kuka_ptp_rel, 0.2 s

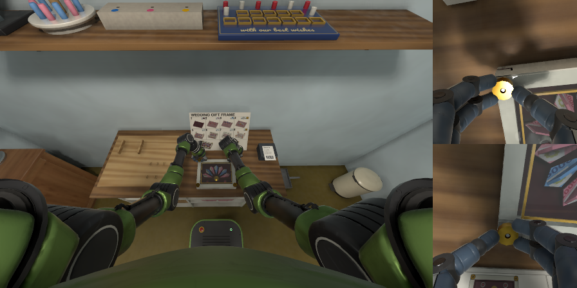R joints -19 19 61 -38 -86 -78, 569 -122 866, -1 4 -100, -20 98 4, 14, tips 0 -15 144, 12 16 146, -12 16 146. L joints -5 18 62 37 -87 78, 565 118 866, 1 4 -100, -22 -97 -4, 15, tips 0 16 145, 12 -18 146, -12 -14 146. Torso joints 794. Base. Head 0 57. Camera 125 1 1786, 53 0 -85, 0 -100 0

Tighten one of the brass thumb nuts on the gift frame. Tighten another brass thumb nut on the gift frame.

R: PTP_REL {A1 0.01, A2 0.19, A3 -0.28, A4 0.16, A5 -0.83, A6 1.54}
R: GRIP(0.0)
R: SET_index({index_x 0.0, index_y -0.9, index_z -0.7})
R: SET_middle({middle_x 0.0, middle_y -1.2, middle_z -0.1})
L: PTP_REL {A1 0.00, A2 0.35, A3 -0.48, A4 -0.21, A5 -0.96, A6 -1.43}
L: GRIP(0.2)
L: SET_thumb({thumb_x 0.0, thumb_y -5.9, thumb_z -3.1})
L: SET_index({index_x 0.0, index_y 4.9, index_z -2.1})
L: SET_middle({middle_x 0.0, middle_y 4.4, middle_z -2.0})
